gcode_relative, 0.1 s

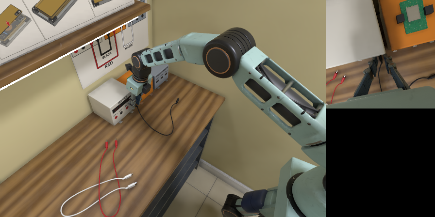R 717 -199 63, 24 -3 -97, -14 -99 0, 24. Camera 306 336 761, 30 -60 -74, -89 -46 2

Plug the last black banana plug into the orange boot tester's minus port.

G91 G1 X-2.9 Y-0.9 Z10.0
